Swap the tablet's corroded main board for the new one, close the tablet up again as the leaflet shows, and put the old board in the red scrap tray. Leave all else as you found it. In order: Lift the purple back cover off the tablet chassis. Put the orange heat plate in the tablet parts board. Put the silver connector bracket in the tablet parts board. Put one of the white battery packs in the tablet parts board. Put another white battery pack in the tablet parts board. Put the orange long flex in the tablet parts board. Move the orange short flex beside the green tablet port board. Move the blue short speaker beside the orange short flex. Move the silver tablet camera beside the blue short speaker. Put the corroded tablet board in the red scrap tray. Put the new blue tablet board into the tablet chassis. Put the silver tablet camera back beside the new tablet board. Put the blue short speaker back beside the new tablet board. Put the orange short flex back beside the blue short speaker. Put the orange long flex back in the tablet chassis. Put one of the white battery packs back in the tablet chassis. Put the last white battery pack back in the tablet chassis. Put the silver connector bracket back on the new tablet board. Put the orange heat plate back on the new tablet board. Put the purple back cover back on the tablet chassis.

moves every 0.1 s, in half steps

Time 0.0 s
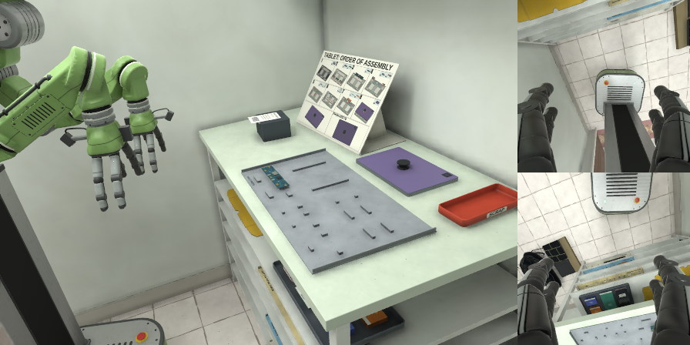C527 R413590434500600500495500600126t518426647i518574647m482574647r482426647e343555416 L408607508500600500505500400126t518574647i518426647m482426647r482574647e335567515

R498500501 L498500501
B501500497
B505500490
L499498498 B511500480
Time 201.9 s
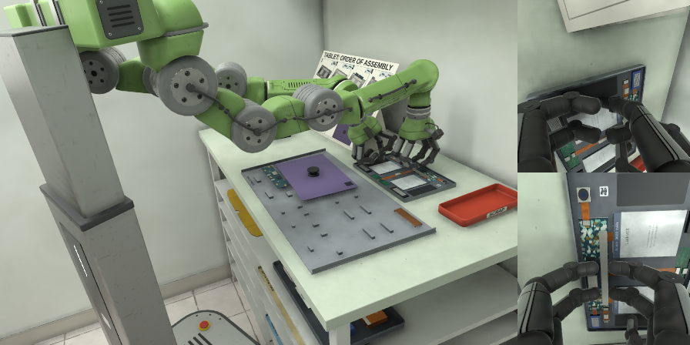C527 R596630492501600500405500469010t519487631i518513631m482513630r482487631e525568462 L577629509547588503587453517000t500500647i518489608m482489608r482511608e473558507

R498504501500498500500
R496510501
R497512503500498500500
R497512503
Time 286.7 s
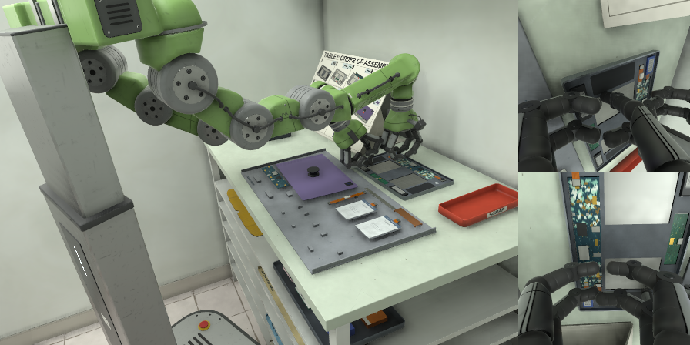C527 R590627503500600498406500465007t518488630i518511631m482500624r482486632e522570468 L568629506553585500583447517000t507502650i518489608m482489608r482509604e459587506

R502486470m500522510 Lt498492496r500503504
R503490478m500517506 L494536496t499492496r500503505
R504498488m500503501 Lt498492497r500501503
Rm500494498 L491538493r500500501
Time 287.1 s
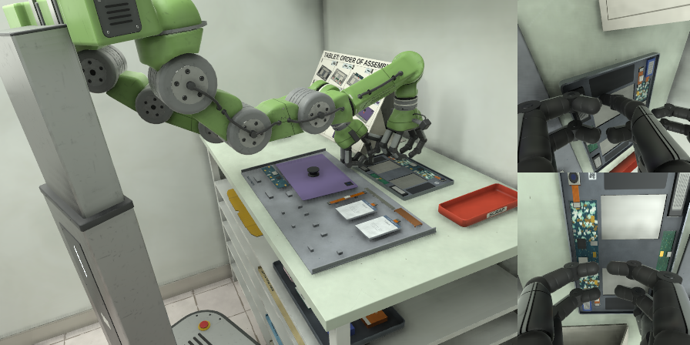C527 R590625498501600500407501464007t518488630i518511631m482522634r482488631e521571465 L568629507552586500584449518000t504501648i518489608m482489608r482512609e460585507

Rm500491497 Lt498492497r500499499
hold
Rm500496498 Lt498492496
Rm500498499 Lt498492496
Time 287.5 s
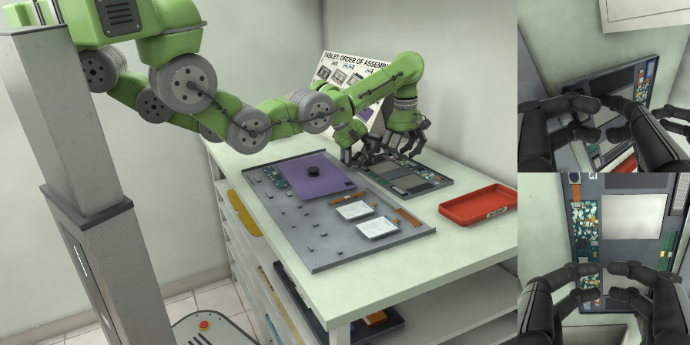C527 R590625498501600500407501464007t518488630i518511631m482513631r482488631e521571465 L568629507552586500584449518000t502501648i518489608m482489608r482511609e460585507

Lt498492495
Lt498492495
R499500496 L490536491
hold
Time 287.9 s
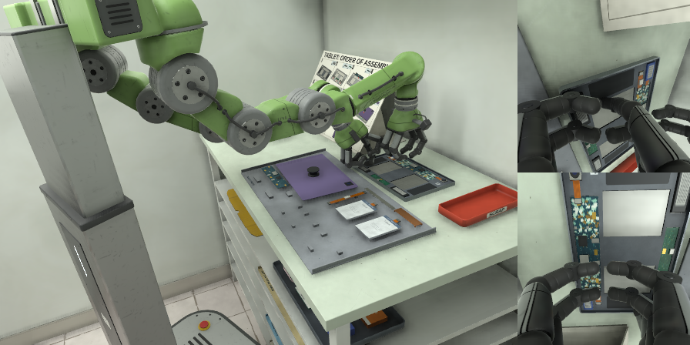C527 R590625498501600500407501464007t518488630i518511631m482512631r482488631e521571465 L569630507551586500584450518000t499502646i518489608m482489608r482511609e460585507

Lt500490496
L488536491
Lt500490496
L497502499500500500500t500493497
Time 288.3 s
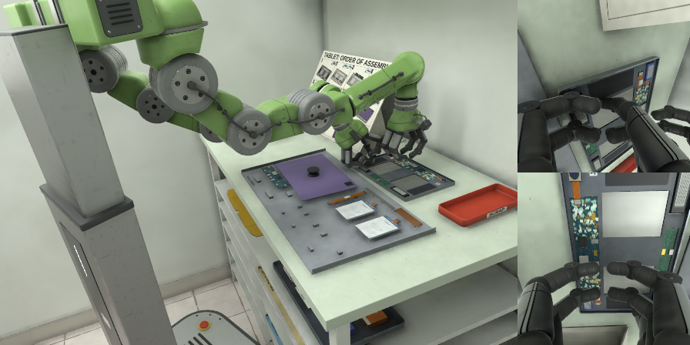C527 R590625498501600500407501464007t518488630i518511631m482512631r482488631e521571465 L569630507551586500584450518000t499501646i518489608m482489608r482511609e460585507

L492514496499500504500t500492497
L487524494498502507500t501496499
Lt501496499
L485520495t501496499
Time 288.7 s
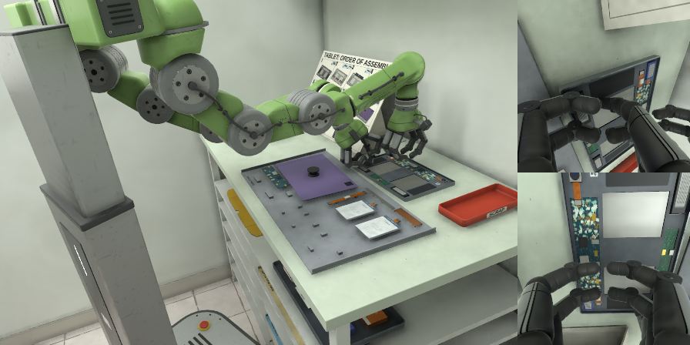C527 R590625498501600500407501464007t518488630i518511631m482512631r482488631e521571465 L568630506551586499585450518000t500500646i518489608m482489608r482511609e460585507

L490514495499500504500t501499499
L492506495t501501500
L494500496t501500499
L495492498t501497499
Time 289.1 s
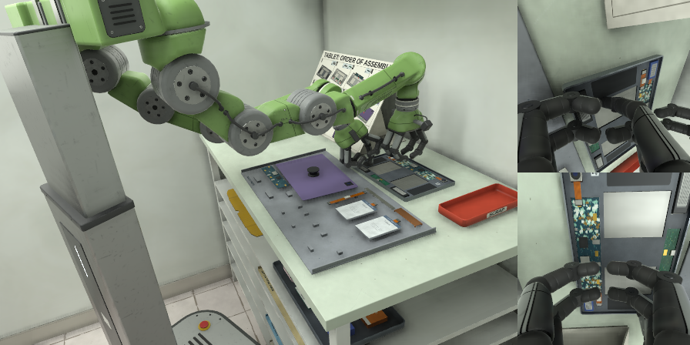C527 R591626498500600500407500464007t518488630i518511631m482512631r482488631e521571465 L568630506549587499586452518000t501501646i518489608m482489608r482511609e460585507

L496486499t500498499
L496480501t500499500
L497480503t499500501
L497480503
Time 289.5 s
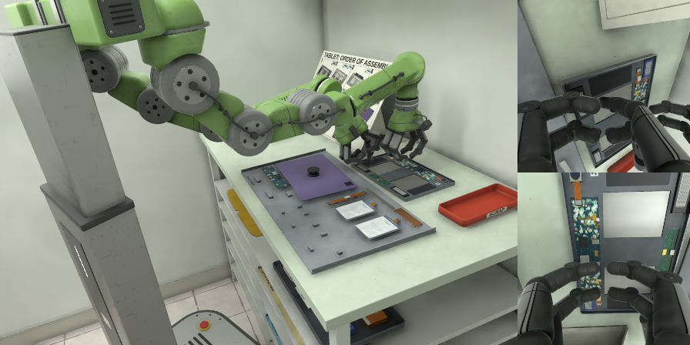C527 R590625498501600500407500464007t518488630i518511631m482512631r482488631e521571465 L568626506549587499586452518000t500500646i518489608m482489608r482511609e461584507

L498484501
L497486499
hold
hold
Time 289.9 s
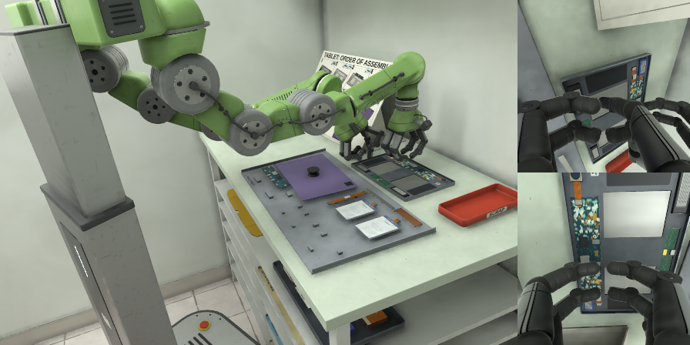C527 R590625498501600500407500464007t518488630i518511631m482512631r482488631e521571465 L568624506549587499586452518000t500500646i518489608m482489608r482511609e461583507

hold
hold
L494500500
L489500500
L483500500499500498500
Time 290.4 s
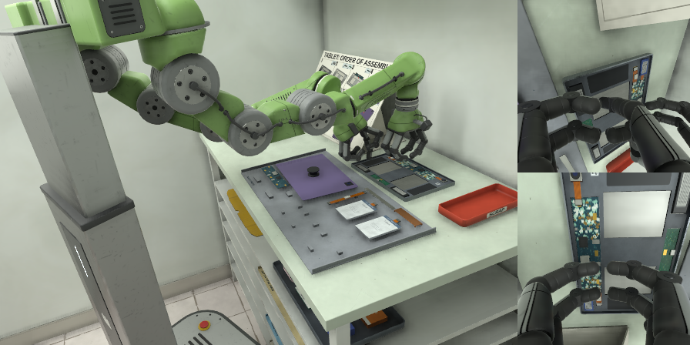C527 R590625498501600500407500464007t518488630i518511631m482512631r482488631e521571465 L567624506549587499586452518000t500500646i518489608m482489608r482511609e460584507

L481502500
L481504500
L483506500501500497500
L487512500
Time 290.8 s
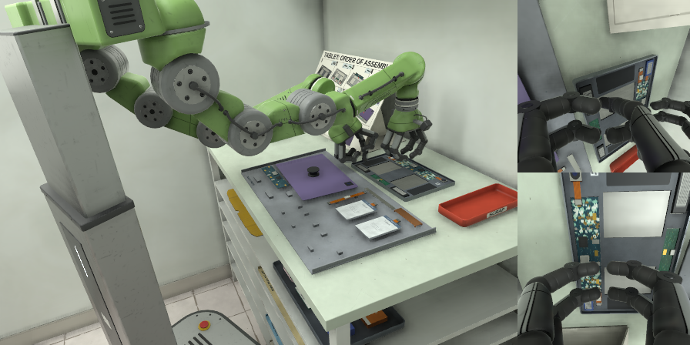C527 R590625498501600500407500464007t518488630i518511631m482512631r482488631e521571465 L563626506550586499585451518000t500500646i518489608m482489608r482511609e457588507

L493514498499500498500
L496512499
L496508499
L496504501
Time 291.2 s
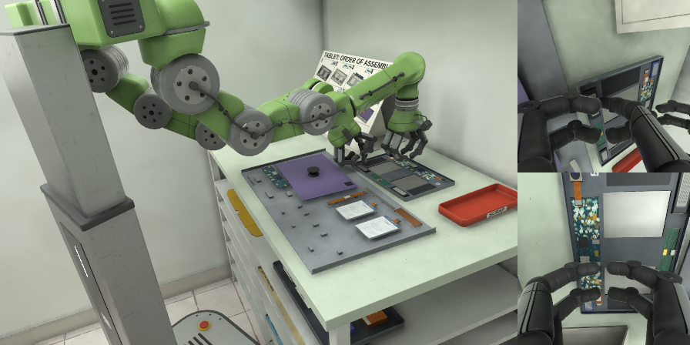C527 R590625498501600500407500464007t518488630i518511631m482512631r482488631e521571465 L563628506550586499585451518000t500500646i518489608m482489608r482511609e456590507

hold
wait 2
L497500499
L497506499
L497512499
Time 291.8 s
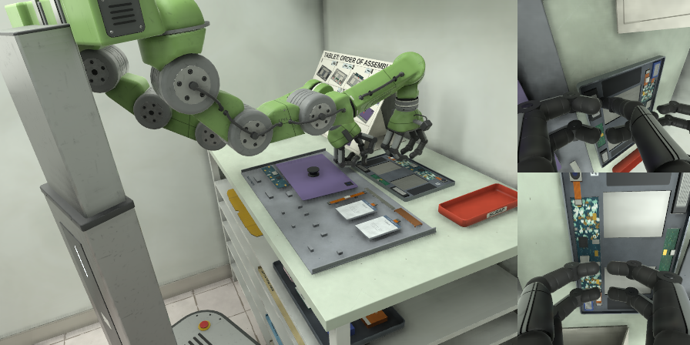C527 R590625498501600500407500464007t518488630i518511631m482512631r482488631e521571465 L563629506551586499585451518000t500500646i518489608m482489608r482511609e456590507

L497512499
L496516499
L496520499500500500500
L496524499t501501501
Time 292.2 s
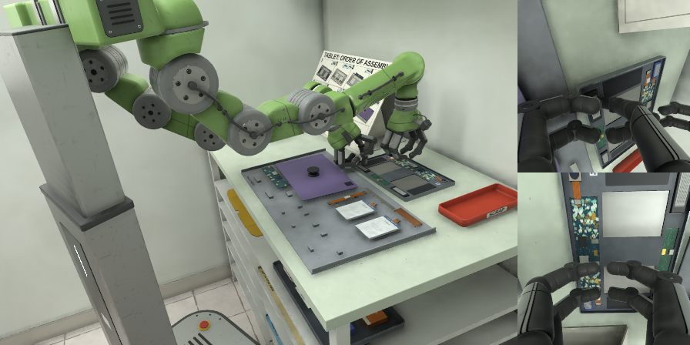C527 R590625498501600500407501464007t518488630i518511631m482512631r482488631e521571465 L563630506552586499584449518000t500500646i518489608m482489608r482511609e456591507

L496528499
hold
L496530501
L496532501
hold
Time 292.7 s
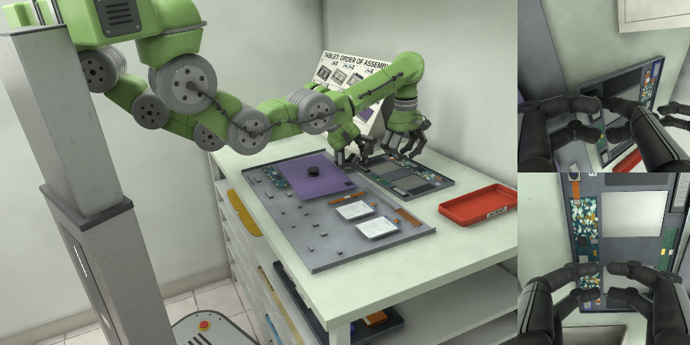C527 R590625498501600500407501464007t518488630i518511631m482512631r482488631e521571465 L563630506553585499584448518000t500500646i518489608m482489608r482511609e455591507

Lt501501502
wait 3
L496534499
hold
Lt502502502
hold
Lt502502503
hold
R503500501
R503502503
R502504506
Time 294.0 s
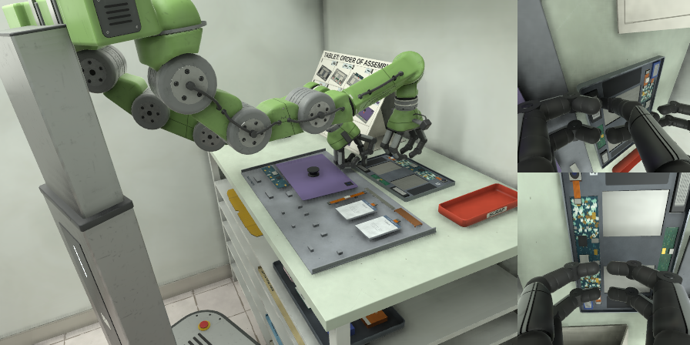C527 R590625498501600500407501464007t518488630i518511631m482512631r482488631e521570465 L563629506553585499584448518000t499499647i518489608m482489608r482511609e455591507

R502506506 Lt503503502
R503506508
R503508508
R503508509
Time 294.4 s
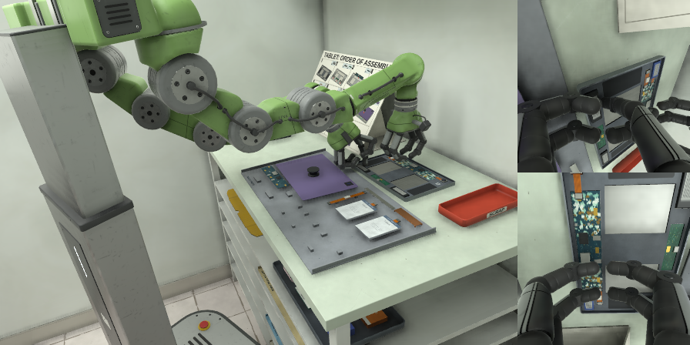C527 R590627500501600500407500464007t518488630i518511631m482512631r482488631e522570466 L563630506553585499584448518000t500502647i518489608m482489608r482511609e455591507

R504508511 Lt503501502
R504508511 Lt503500502
R503508509
R502508510 Lt504499502
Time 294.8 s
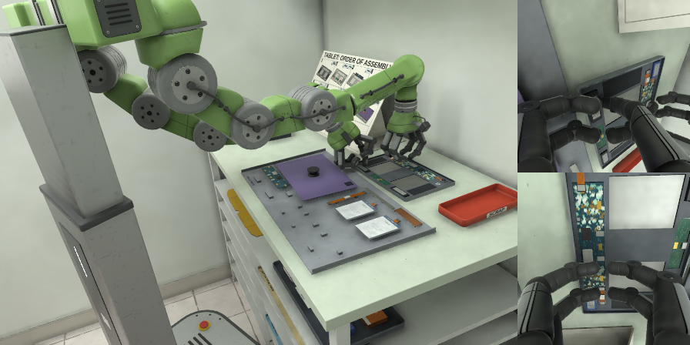C527 R591628502501600500407500464007t518488630i518511631m482512631r482488631e523570467 L563630506553585499583448518000t499501647i518489608m482489608r482511609e455591507

R502508510
R502506510 Lt504499501
R500506511
R498506511 Lt504499501
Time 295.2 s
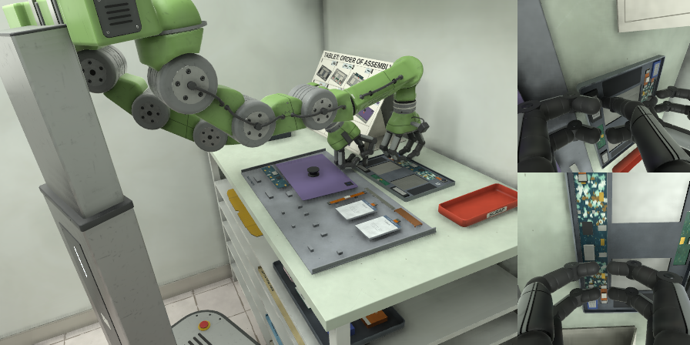C527 R591629504501600500407500464007t518488630i518511631m482512631r482488631e523569468 L564630506553585499583448518000t500501647i518489608m482489608r482511609e455591507

R498504511 Lt504498501
R498502511
R498504511
R498504511
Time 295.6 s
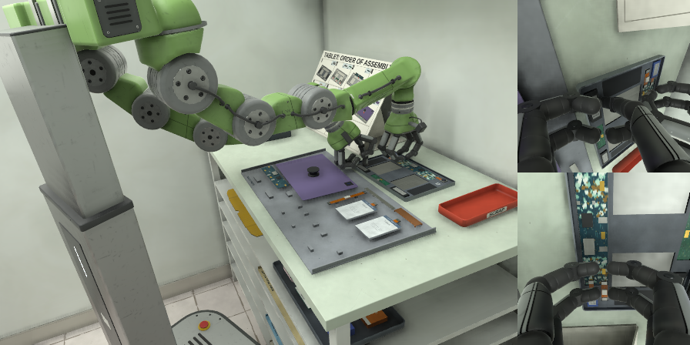C527 R591630506501600500407501464007t518488630i518511631m482512631r482488631e523569470 L564630506553585499583448518000t500501647i518489608m482489608r482511609e455591507

R496504512 Lt504497501
R496504512
R496502512
R498502511
